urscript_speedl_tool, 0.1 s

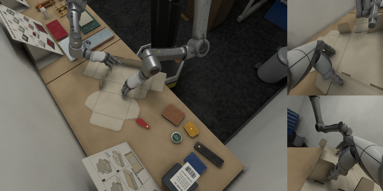R -221 787 565, 56 82 -6, 78 -56 -30, 70, tips 9 -7 133, 16 111 135, 6 47 80, -11 43 71. L -112 836 428, -10 99 12, 88 3 48, 104, tips 9 8 133, 25 -112 135, 7 -113 135, -11 -113 131. Base. Camera 1654, -5 91 40, 100 5 0

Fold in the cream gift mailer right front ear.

speedl(in_tool([0.064, 0.077, 0.071, 0.07, 0.18, 0.00]), a=5) # right
rq_move(86) # right
set_thumb([0.000, 0.000, 0.000]) # right
set_index([0.000, 0.000, 0.000]) # right
set_middle([0.000, 0.000, 0.000]) # right
set_ring([0.000, 0.000, 0.000]) # right
speedl(in_tool([0.000, 0.000, 0.000, 0.00, 0.00, 0.00]), a=5) # left
rq_move(36) # left
set_thumb([0.000, 0.000, 0.000]) # left
set_index([0.000, 0.000, 0.000]) # left
set_middle([0.000, 0.000, 0.000]) # left
set_ring([0.000, 0.000, 0.000]) # left
set_base([0.000, 0.000, 0.00])
